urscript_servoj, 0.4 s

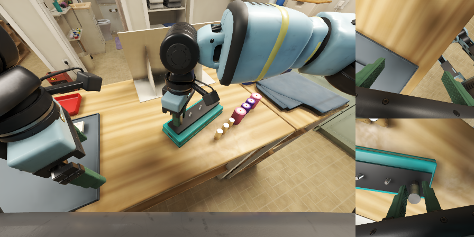R joints 138 15 -96 100 105 -86 19, 459 -6 86, 1 0 -100, -90 43 -1, 29. L joints 152 51 -90 140 -60 91 41, 308 185 147, 0 0 -100, -75 -66 0, 110. Torso joints 329. Base. Head 0 51. Camera 215 0 384, 63 0 -77, 0 -100 0
servoj([2.4161, 0.2559, -1.6759, 1.7395, 1.8275, -1.4959, 0.3378]) # right
rq_move(188) # right
servoj([2.6569, 0.8861, -1.5690, 2.4466, -1.0438, 1.5797, 0.7172]) # left
rq_move(0) # left
set_torso([0.329])
set_base([0.000, 0.000, 0.0000])
set_head([0.0001, 0.8851])

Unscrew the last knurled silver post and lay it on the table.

servoj([2.4776, 0.2429, -1.7481, 1.7306, 1.8842, -1.4403, 1.2161]) # right
servoj([2.6559, 0.8863, -1.5699, 2.4472, -1.0452, 1.5790, 0.7173]) # left
set_head([-0.0004, 0.8841])
